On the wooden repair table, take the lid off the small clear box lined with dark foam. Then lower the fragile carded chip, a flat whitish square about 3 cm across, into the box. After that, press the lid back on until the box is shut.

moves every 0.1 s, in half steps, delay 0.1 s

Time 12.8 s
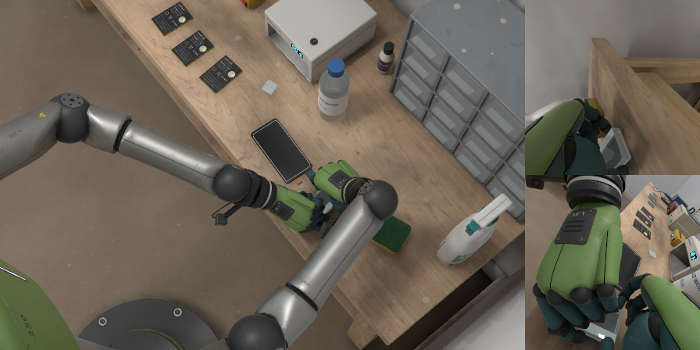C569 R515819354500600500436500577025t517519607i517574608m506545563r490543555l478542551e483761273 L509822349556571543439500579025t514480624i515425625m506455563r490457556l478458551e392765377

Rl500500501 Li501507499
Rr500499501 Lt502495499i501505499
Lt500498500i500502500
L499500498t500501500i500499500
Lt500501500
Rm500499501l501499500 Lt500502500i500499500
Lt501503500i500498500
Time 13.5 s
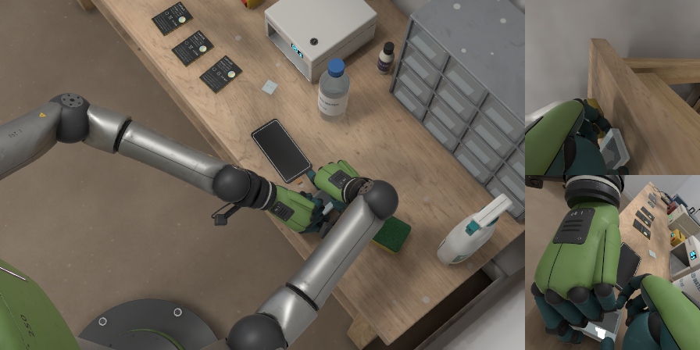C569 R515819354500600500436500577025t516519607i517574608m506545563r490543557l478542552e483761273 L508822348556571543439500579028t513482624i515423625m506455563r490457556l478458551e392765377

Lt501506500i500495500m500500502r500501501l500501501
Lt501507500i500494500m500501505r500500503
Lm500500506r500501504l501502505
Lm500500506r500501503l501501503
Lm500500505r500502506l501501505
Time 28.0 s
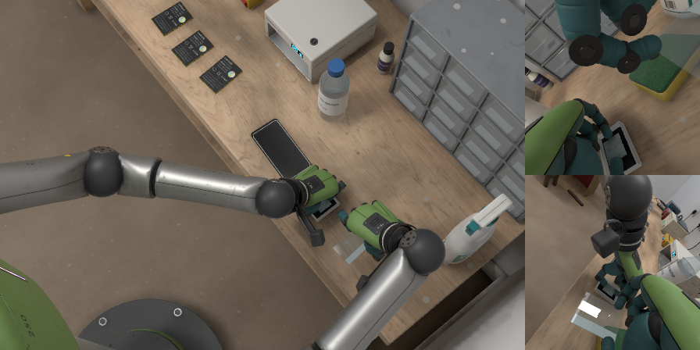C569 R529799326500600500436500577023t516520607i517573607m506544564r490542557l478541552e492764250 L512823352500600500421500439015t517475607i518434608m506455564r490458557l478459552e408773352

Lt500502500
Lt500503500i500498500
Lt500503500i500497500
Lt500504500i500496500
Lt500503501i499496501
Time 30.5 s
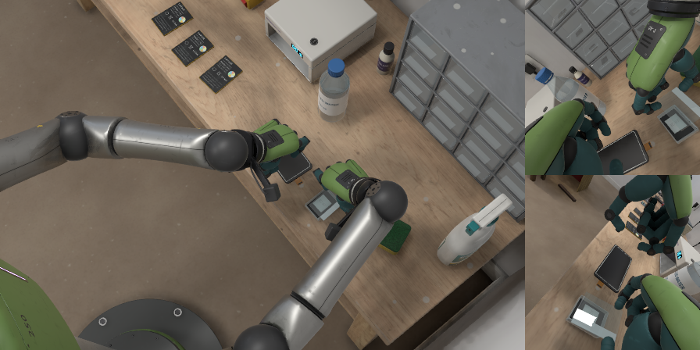C569 R518811352500600500439500579023t516520607i517573607m506544564r490542557l478541552e484761270 L489795367500600500421500439020t517477606i517429608m506456574r490459565l478460558e390771373

R495506513 L460482527l501501501
L473488517r500501501
R500498500 L487494510
hold
L500500500
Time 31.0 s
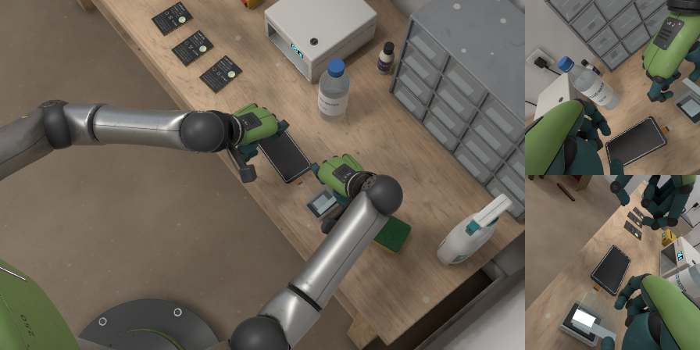C569 R517812354500600500439500579023t516520607i517573607m506544564r490542557l478541552e484760272 L483792372500600500421500439020t517477606i517429608m506456574r490460566l479461559e384771376

hold
R500502500
R500510500500502500500
R498516501
R498524501497502499500
R499530503497502497500
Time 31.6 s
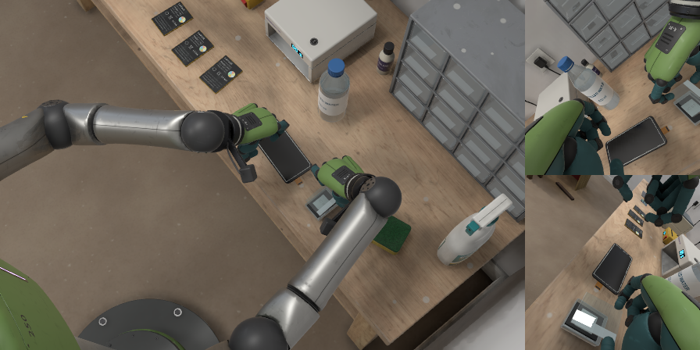C569 R517814354500600500439500580023t516520607i517573607m506544564r490542557l478541552e483761272 L483792371500600500421500439020t517477606i517429608m506456574r490460566l479461559e385771376

R499528503
R500522500499500498500
R500518500
R500514500
R501510502
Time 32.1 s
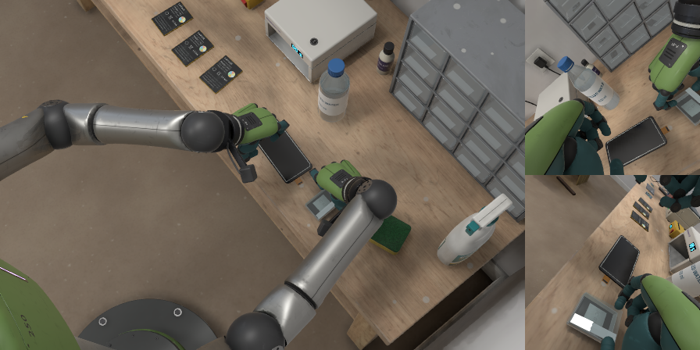C569 R517821354502600498440503580023t516520607i517573607m506544564r490542557l478541552e482760274 L483792371500600500421500439020t517477606i517429608m506456574r490460566l479461559e385771376

R500510500
R500508500
R500506500
R500504500
hold
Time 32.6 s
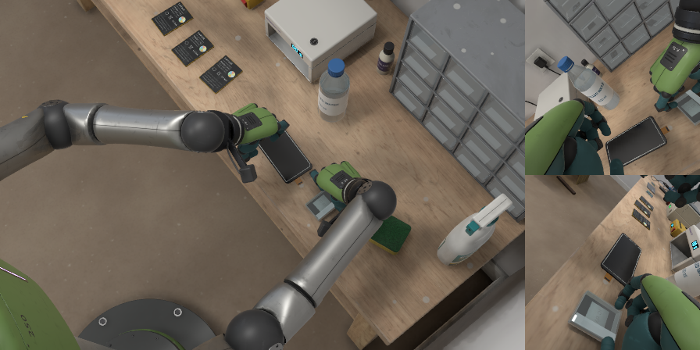C569 R517823354502600498440503580023t517520607i517573607m506544564r490542557l478541552e482760275 L483792371500600500421500439020t517477606i517429608m506456574r490460566l479461559e385771376

hold
hold
hold
R500502500
hold
R500502500
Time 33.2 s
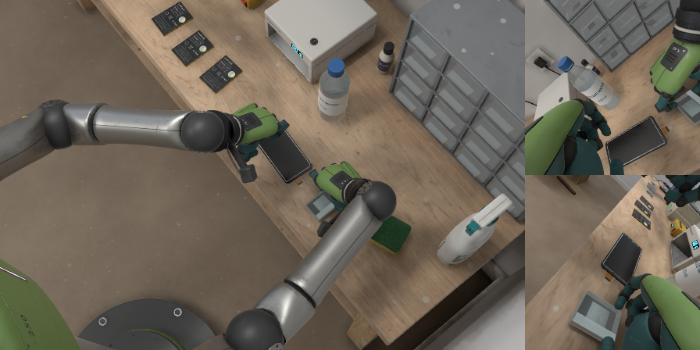C569 R517823354502600498440503580023t517520607i517573607m506544564r490542557l478541552e482760275 L483792371500600500421500439020t517477606i517429608m506456574r490460566l479461559e385771376

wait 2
Rt500503499i500497499m500500501r500500501l500500501
Rt499500500i499500500m500499505r500498503l501498502
Rt498497500i499504500m500498508r500498506l500499504
Rt498496500i499505500m500499508r500499504l500498504
Rt500496500i499506500m500501505l500499502
Ri499505501r500500502l500500502
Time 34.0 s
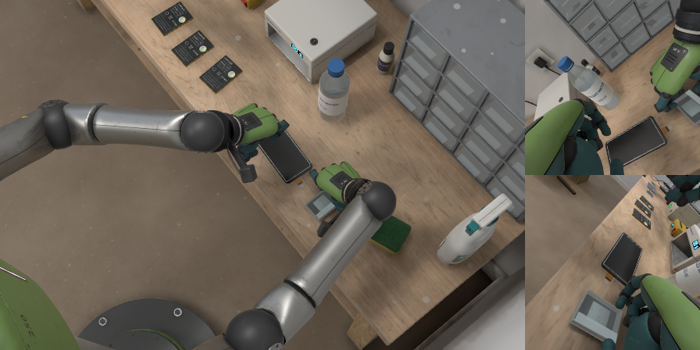C569 R517823354502600498440503580027t515517607i516576607m506543573r490541562l478539556e482760274 L483792371500600500421500439020t517477606i517429608m506456574r490460566l479461559e385771376

Rl501500502
Ri500499500r500500502
Rr500500502l500500502
Rr500500502
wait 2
R500492500
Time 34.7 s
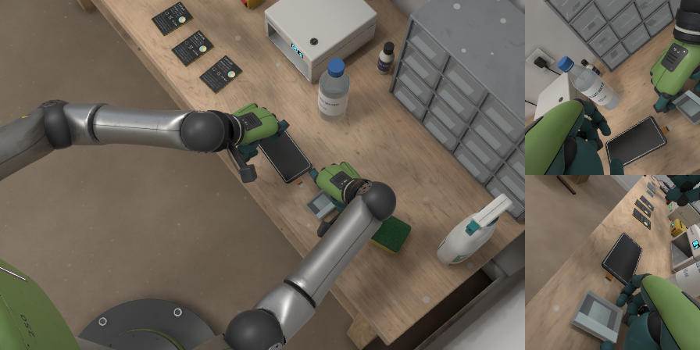C569 R517823354502600498440503580030t515516607i516578607m506544574r490540566l478539559e482760274 L483792371500600500421500439020t517477606i517429608m506456574r490460566l479461559e385771376

R500486500
R500490500
hold
hold
R497500497t500502499i500497500
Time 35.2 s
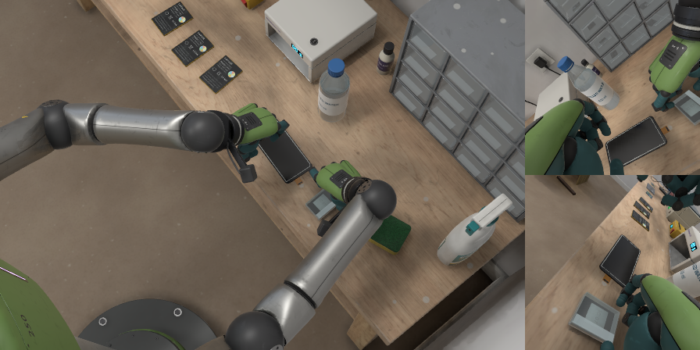C569 R517821354502600498440503580030t515516607i516578607m506544574r490540566l478539559e482760274 L483792371500600500421500439020t517477606i517429608m506456574r490460566l479461559e385771376

R494500496500498500500t501508499i501492500
R492500493501496502500t502512499i502488500
R490500492502496504500t502511500i502488500
R489502490503494501500i501488500
R490502492503494501500i500495500
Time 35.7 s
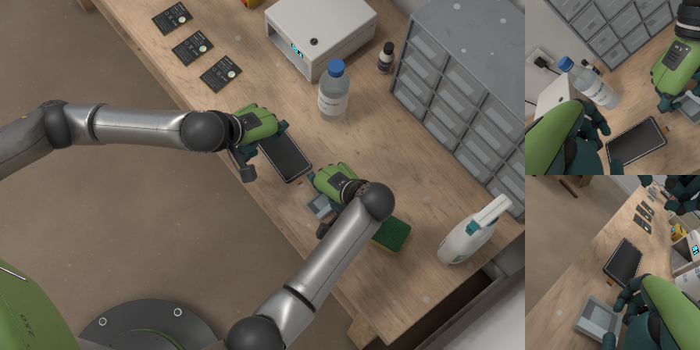C569 R515821353501600499438501579013t517527606i518566608m506544574r490540566l478539559e482763272 L483792371500600500421500439020t517477606i517429608m506456574r490460566l479461559e385771376

R493502494t500504500i500495500
R497506499t500507500
R500508500t500499499i501495499
R500508500t500499500i500499500
R500508500t500502500
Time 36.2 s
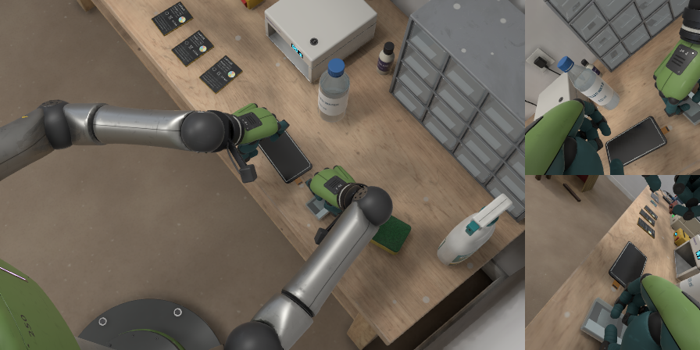C569 R513823352500600500436500577003t518532606i519557607m506544574r490540566l478539559e481765270 L483792371500600500421500439020t517477606i517429608m506456574r490460566l479461559e385771376

R500510500
R500514500t500501499i500499500
R500516500t501504497i501495498m500500498r500500498l501500499
R499518498t501508496i501492496m500500497r500500497l501501497
R499520498i501493497m500500497
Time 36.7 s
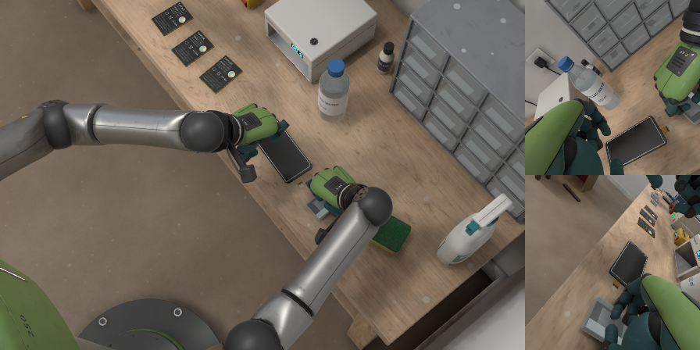C569 R513823353500600501436500577000t518536604i519555605m506544573r490540565l479539559e481764271 L482792371500600500421500439020t517477606i517429608m506456574r490460566l479461559e385771376

R500518496t500504499i500497500m500500497r500500497l501500497
Rt500501501i500500502m500500497r500500497l500500498
Rt500500502i500501503m500500497l500500498
Rt499498502i499502503m500500497r500500497l500500498
Rt500497502i499503503m500500497l500501498
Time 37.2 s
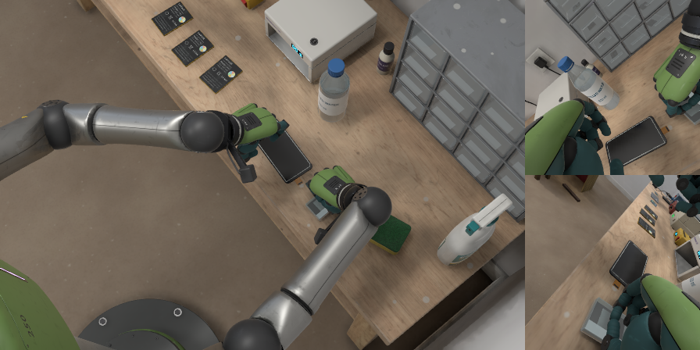C569 R513824353500600501436500577000t518540603i520552603m506544568r491540561l479540555e481764271 L482792371500600500421500439020t517477606i517429608m506456574r490460566l479461559e385771376

R502510495i499504504r499501499
R502504495t500496503m500500501r499501501l500500501
R500496496i499504504m500500503r500501502l500500502
R499490498m500500504r500500503l500499503
R498478501m500500503
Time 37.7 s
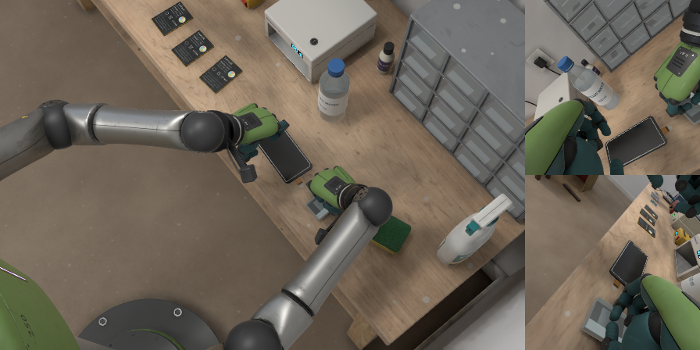C569 R513823352500600500436500577000t518537605i519555606m506544567r490541560l479540554e481764271 L483792371500600500421500439020t517477606i517429608m506456574r490460566l479461559e385771376

R499466503i499502500m500500505r500499505l500499504
R500454504m500500505r500499503l501499504e514492492
R502446504i500501500m500500503r500500502l500500502
R501450502m500500502r500500501l500500501
R499462503r500500501
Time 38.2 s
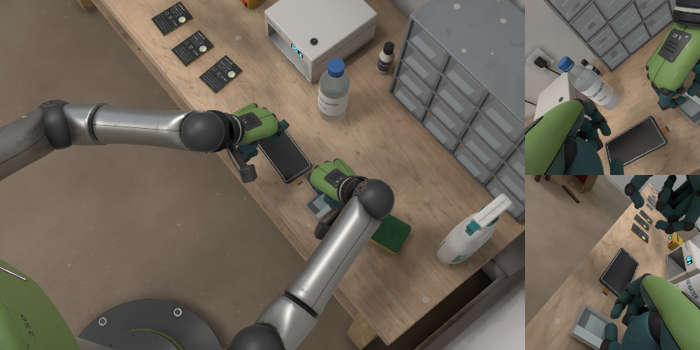C569 R513812353501600500436500577000t518535606i518558608m506543574r490540565l478539559e484763268 L483792371500600500421500439020t517477606i517429608m506456574r490460566l479461559e385771376

R499480503
hold
R500500500
hold
R502498499t499497500i499503500 Lt500503500i500497500
R505490491t499491501i499509500 Lt499508502i499492501
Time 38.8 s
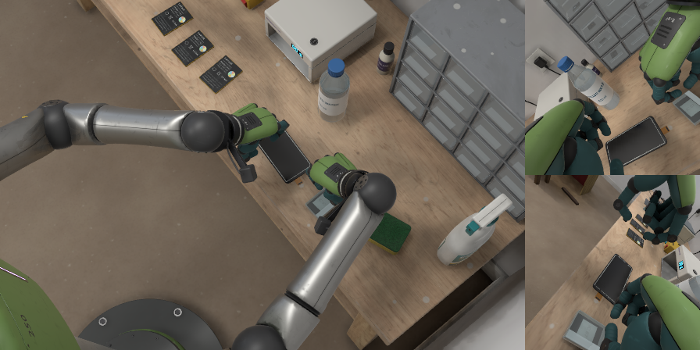C569 R513808353500600500436500577001t518535606i518559608m506543575r490540566l478539560e484762269 L483792371500600500421500439021t517478606i517428608m506456574r490460566l479461559e385771376

R508480483t499486501i498514500 Lt497513509i498487509
R510470474t498484501i498516500 Lt498514514i498484517
R513464470t498486506i498516507 Lt500511514i500490514
R514466472t498486513i499517516 Lt501507508
R512472477t499486515i499510515 Lt502502503i501500501
